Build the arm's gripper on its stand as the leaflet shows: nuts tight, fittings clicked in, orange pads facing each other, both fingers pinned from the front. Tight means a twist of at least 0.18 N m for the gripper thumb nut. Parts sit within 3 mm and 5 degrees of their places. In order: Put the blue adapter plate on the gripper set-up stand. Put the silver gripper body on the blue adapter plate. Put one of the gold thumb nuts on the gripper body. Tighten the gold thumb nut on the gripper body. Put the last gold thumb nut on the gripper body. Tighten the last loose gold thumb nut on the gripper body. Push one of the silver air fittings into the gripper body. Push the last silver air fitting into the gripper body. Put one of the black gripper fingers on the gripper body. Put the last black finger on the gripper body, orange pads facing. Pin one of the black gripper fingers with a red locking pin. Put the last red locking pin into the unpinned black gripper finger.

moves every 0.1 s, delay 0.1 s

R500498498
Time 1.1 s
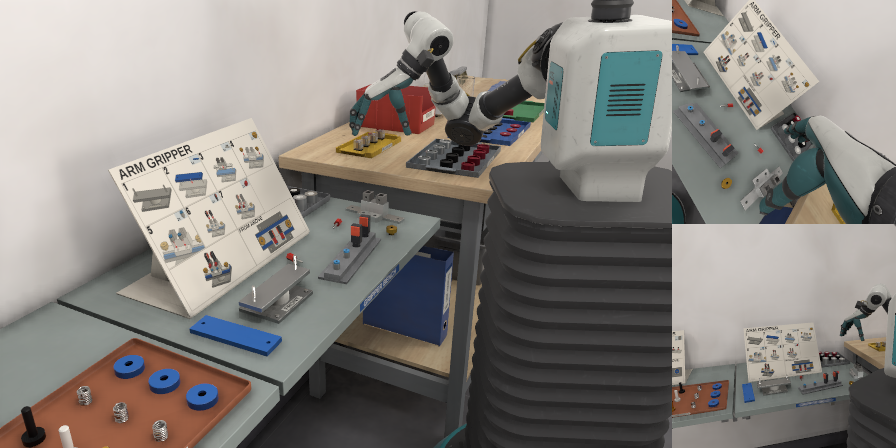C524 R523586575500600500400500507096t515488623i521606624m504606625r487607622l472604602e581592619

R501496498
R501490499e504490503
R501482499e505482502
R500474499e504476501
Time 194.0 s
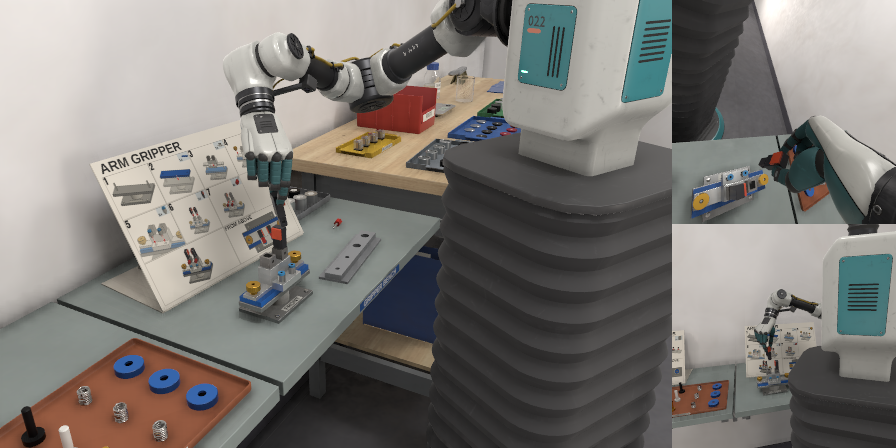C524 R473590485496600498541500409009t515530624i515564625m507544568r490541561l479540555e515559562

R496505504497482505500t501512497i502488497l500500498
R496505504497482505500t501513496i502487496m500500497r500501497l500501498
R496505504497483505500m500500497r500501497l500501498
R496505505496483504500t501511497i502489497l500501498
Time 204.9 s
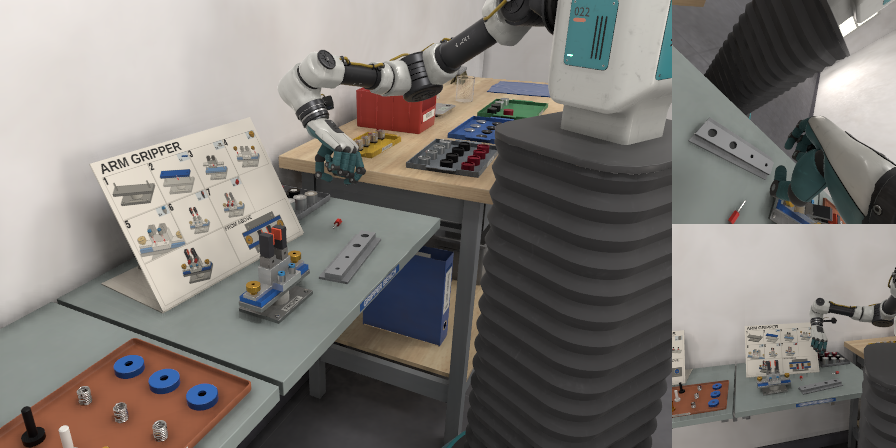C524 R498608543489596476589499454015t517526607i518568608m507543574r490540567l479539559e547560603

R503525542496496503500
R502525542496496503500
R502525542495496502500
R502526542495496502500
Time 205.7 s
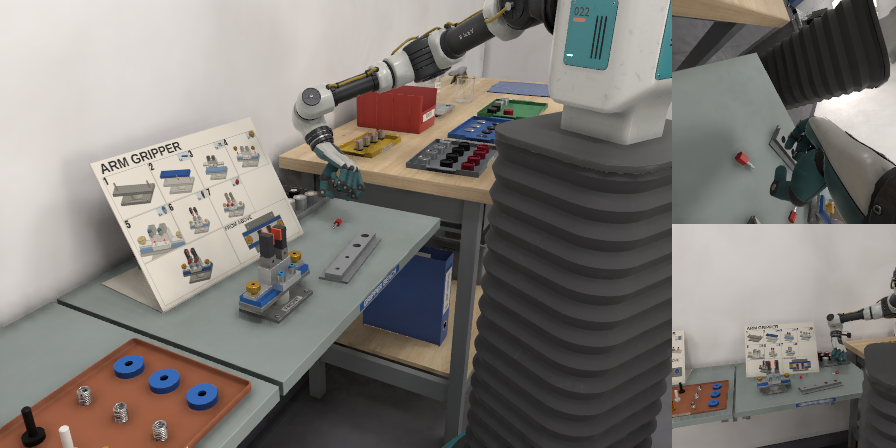C524 R499631578486591461593499464015t517526607i518568608m507543574r490540567l479539559e553553611

R501517502
hold
hold
hold
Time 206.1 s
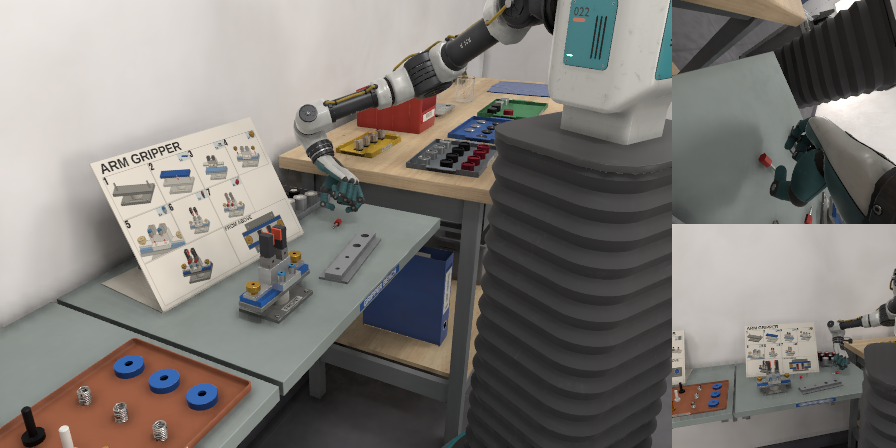C524 R499639581485590460594500465015t517526607i518568608m507543574r490540567l479539559e553560606

R498509500
R496520500
R498522498
R500517499
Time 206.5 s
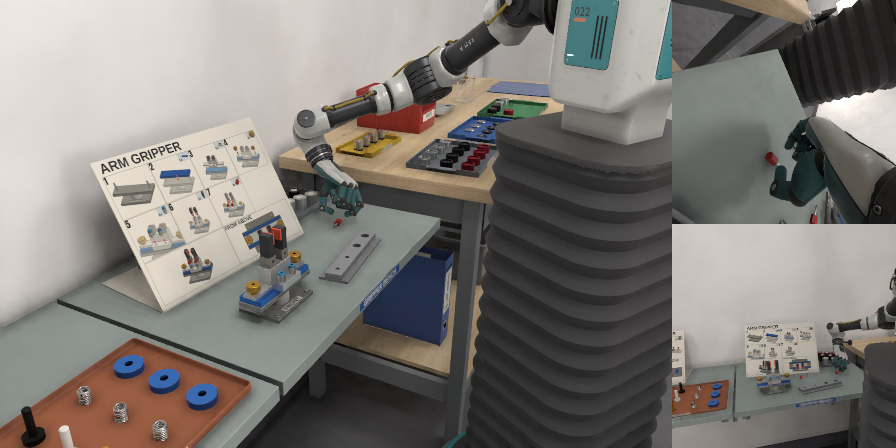C524 R498644582485590460594500465015t517526607i518568608m507543574r490540567l479539559e552565602

R501509499
hold
hold
Rt500505500i500496501
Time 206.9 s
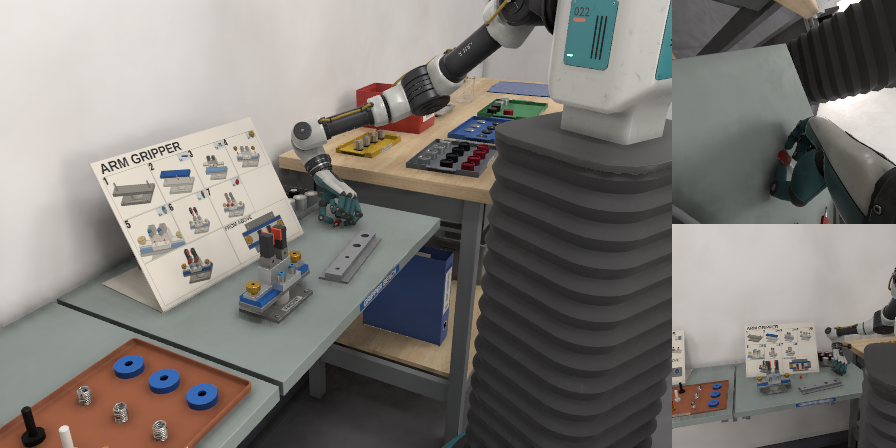C524 R497649581485591460594500465015t517526606i518568607m507543574r490540567l479539559e550568597

hold
Ri500496501
Ri500495500
Rt500501500
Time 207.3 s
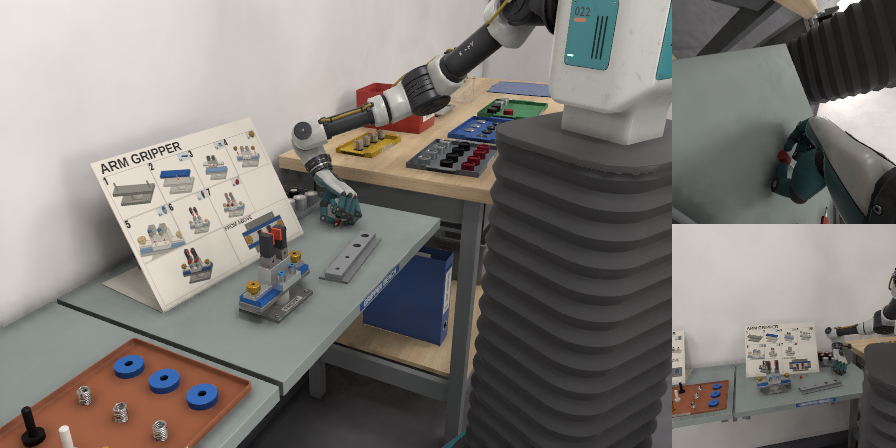C524 R498649581485591460594500465009t517530606i518565608m507543574r490540567l479539559e551568597

Rt500502500i500496500
Rt500503500
Rt500501500i500500501
R501499499t501505497i501494497m500500498r500500498l500500499
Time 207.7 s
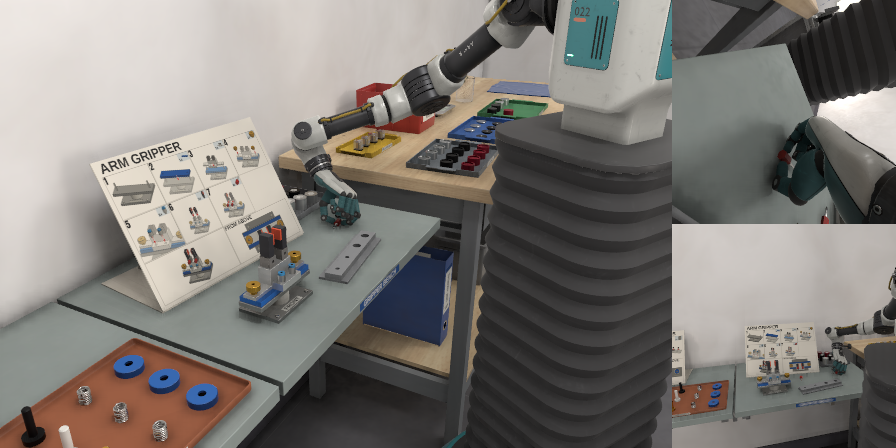C524 R497649581485591460594500465005t517533607i518561607m507543574r490540567l479539559e551568597

R501498499t502512493i503488493m500500497r500500497l500500498
R501494499t502515491i503485491m500500497r500500497l501500497
R501490499t501510495i501489495m500500497r500500497
R501487500t501507497i500492497m500500497r500500497l501501497
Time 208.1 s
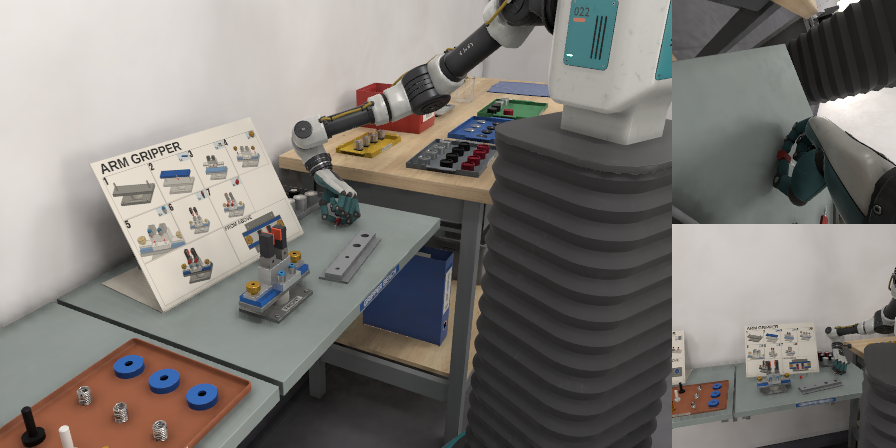C524 R497648581485591460594500465002t517534605i520559606m507544571r490540563l479539557e551568598

R500485499t501504499i500495499m500500497r500500497
R498481492501504502500m500500497r500500497l500500498
R495478484503509504500t500503498i500496498m500500497r500500497l500500498
R494478477504514505500t500503498m500500497l500500498
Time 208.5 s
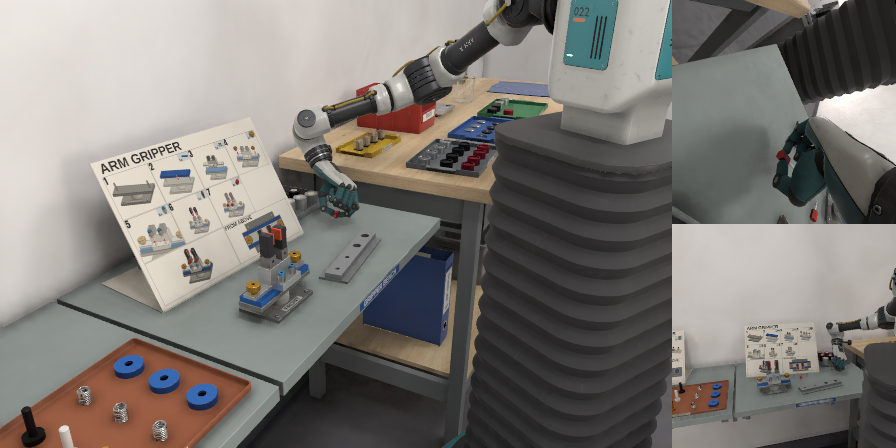C524 R496641580482591462592503462003t518534606i519559608m507544567r490540560l479540554e552563603

R492480472504517506500m500500497r500501498l500501498
R491483470504518506500
R490484470505519506500m500501498l500501499
R489485471505518506500t500504498r499501499l500501499
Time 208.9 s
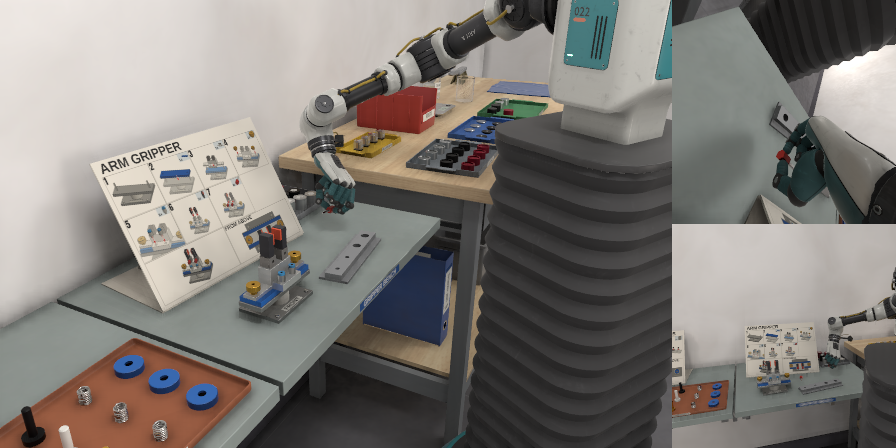C524 R492634569467591475580513441003t518534606i518559607m507544564r491541558l479541552e555552613

R490485471505517505500
R491486473505516504500r500501499
R492488477504513504500t500502499i500497499r500502499
R495492485502508503500t500501499i500498499m500500501r500501500l500500501
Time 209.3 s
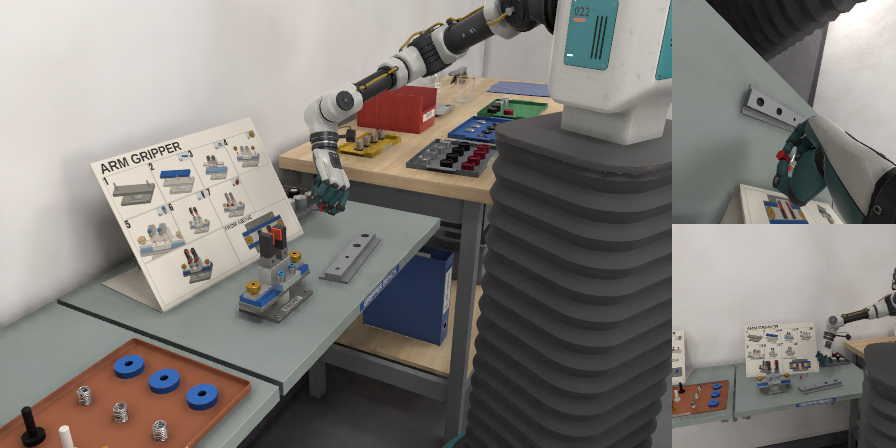C524 R488629558457590492562523425003t518534606i518559607m507545563r490542556l478541551e556549615

Rm500500502r500500502l500500502
Rm500500503l500499502
Rm500499503r500499502l501499502
hold
